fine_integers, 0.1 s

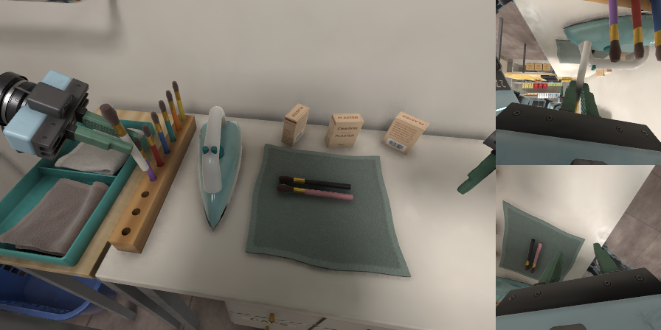R 420 -285 1011, 0 0 -100, -79 -62 0, 56. L 441 238 1030, 14 -84 -52, 98 4 20, 11. Base. Head 9 49. Camera 200 12 1283, 65 10 -75, 15 -99 0
42008,-28530,101106,-28244,13697,-4,5619,44069,23752,102958,16071,15001,-6841,1100,0,0,0,1515,8488

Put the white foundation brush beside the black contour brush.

42019,-28532,101109,-28243,13698,-5,5619,43778,21770,104284,17140,13938,-6104,656,1,-2,0,1545,8487
